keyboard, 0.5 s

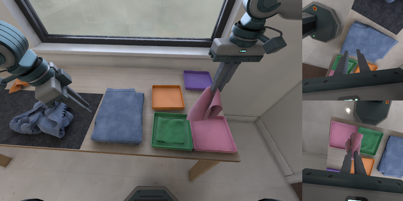R 236 312 333, 0 100 0, -100 0 0, 10. L -237 361 276, 23 97 13, -50 0 87, 28. Base. Head 0 49. Camera 639, 0 75 66, 100 0 0

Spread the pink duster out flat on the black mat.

R> a1 x5 L> a1 B 0 -5 0.0
